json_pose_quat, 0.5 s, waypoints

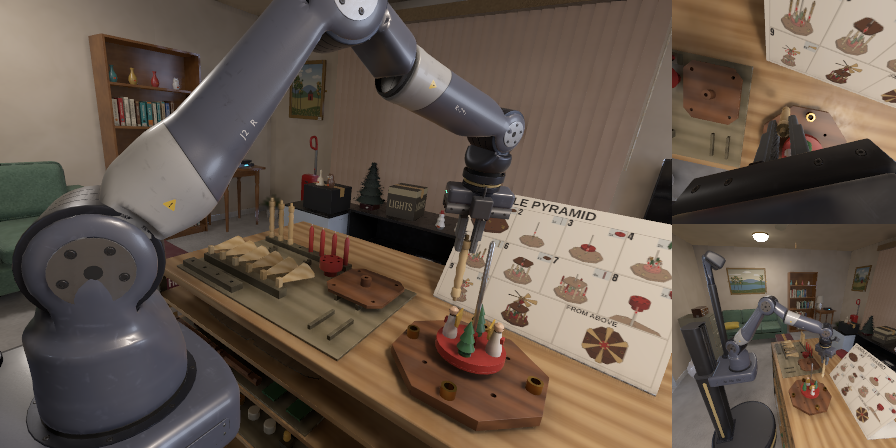R 604 -214 1070, 15 8 -99, 48 -88 0, 16. Base. Camera -52 -377 1287, 77 57 -30, 61 -79 7
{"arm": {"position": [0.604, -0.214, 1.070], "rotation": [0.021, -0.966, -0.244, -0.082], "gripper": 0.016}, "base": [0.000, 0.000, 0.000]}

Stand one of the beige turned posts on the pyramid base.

{"arm": {"position": [0.562, -0.322, 1.061], "rotation": [0.021, -0.961, -0.264, -0.084], "gripper": 0.011}}
